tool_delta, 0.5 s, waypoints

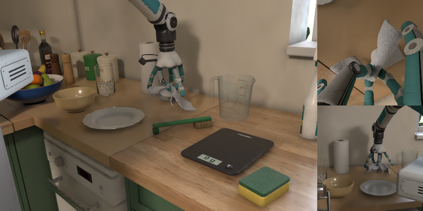R 28 310 1108, 3 100 2, 73 -4 68, 10, tips 0 -2 144, 89 -29 145, 10 16 146, -13 13 144, -100 -32 140. Camera 390, -2 32 95, 100 5 0

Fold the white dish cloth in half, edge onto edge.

R509497495504500503501t500526477i500500500m483475480r516483485l500500500
